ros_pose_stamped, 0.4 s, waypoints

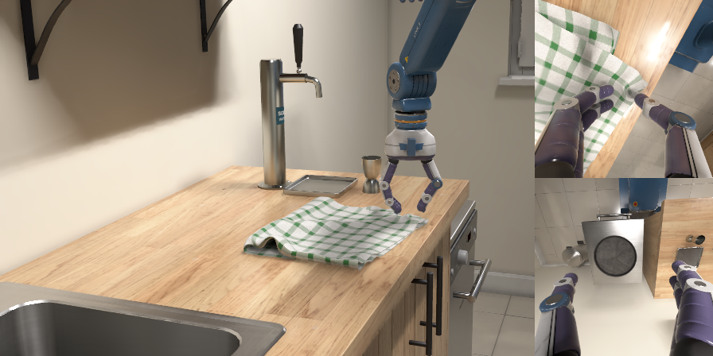R 532 -233 1334, 0 0 -100, 0 100 0, 126, tips 0 -75 146, 12 74 147, -12 74 147. L 399 361 952, 1 0 -100, -96 -30 -1, 28, tips 0 23 145, 12 -22 147, -12 -22 147. Camera 76 1709 1340, 40 -88 -23, -91 -41 -4
right_pose: {position: {x: 0.5323, y: -0.2335, z: 1.3339}, orientation: {x: 0.001, y: -1.000, z: 0.000, w: 0.002}}
right_gripper: {position: 0.1261}
right_thumb: {thumb_x: 0.0000, thumb_y: -0.0749, thumb_z: 0.1456}
right_index: {index_x: 0.0115, index_y: 0.0736, index_z: 0.1467}
right_middle: {middle_x: -0.0115, middle_y: 0.0736, middle_z: 0.1467}
left_pose: {position: {x: 0.3989, y: 0.3609, z: 0.9522}, orientation: {x: -0.805, y: 0.593, z: -0.003, w: 0.003}}
left_gripper: {position: 0.0282}
left_thumb: {thumb_x: 0.0000, thumb_y: 0.0234, thumb_z: 0.1453}
left_index: {index_x: 0.0115, index_y: -0.0217, index_z: 0.1467}
left_middle: {middle_x: -0.0115, middle_y: -0.0221, middle_z: 0.1468}

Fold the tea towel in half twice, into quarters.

right_pose: {position: {x: 0.5324, y: -0.2337, z: 1.3338}, orientation: {x: 0.001, y: -1.000, z: 0.000, w: 0.001}}
left_pose: {position: {x: 0.3977, y: 0.3676, z: 0.9571}, orientation: {x: -0.885, y: 0.466, z: 0.002, w: 0.001}}
left_gripper: {position: 0.0284}
left_thumb: {thumb_x: 0.0000, thumb_y: 0.0236, thumb_z: 0.1453}
left_index: {index_x: 0.0115, index_y: -0.0225, index_z: 0.1468}
left_middle: {middle_x: -0.0115, middle_y: -0.0227, middle_z: 0.1464}
